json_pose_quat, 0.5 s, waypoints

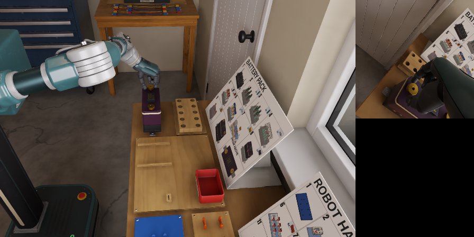R 519 196 122, 0 0 -100, 99 14 0, 16, tips 13 25 124, 17 69 126, 7 45 70, -10 42 62, -22 41 56. Camera 563 -749 758, 6 75 -65, 100 -6 2
{"arm": {"position": [0.519, 0.196, 0.122], "rotation": [0.000, 0.656, 0.755, -0.003], "gripper": 0.016, "thumb": [0.013, 0.025, 0.124], "index": [0.017, 0.069, 0.126], "middle": [0.007, 0.045, 0.070], "ring": [-0.010, 0.042, 0.062], "little": [-0.022, 0.041, 0.056]}}

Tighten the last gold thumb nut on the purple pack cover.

{"arm": {"gripper": 0.000, "thumb": [0.006, 0.042, 0.123], "index": [0.025, 0.053, 0.124], "little": [-0.022, 0.041, 0.055]}}
